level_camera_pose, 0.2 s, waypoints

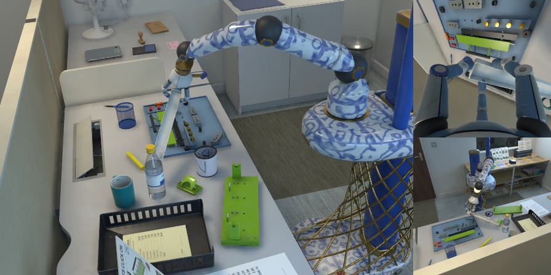R -174 866 1684, -25 88 41, -33 32 -89, 42, tips 0 -25 145, 25 15 146, -29 17 146. Base. Camera 1106, -3 54 84, 100 6 0
R457716671475588541467532411042t500500500i500500500m500500500 B500500500

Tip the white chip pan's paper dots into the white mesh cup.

R449709666444581516529538412028t499506498i478494491m524491490
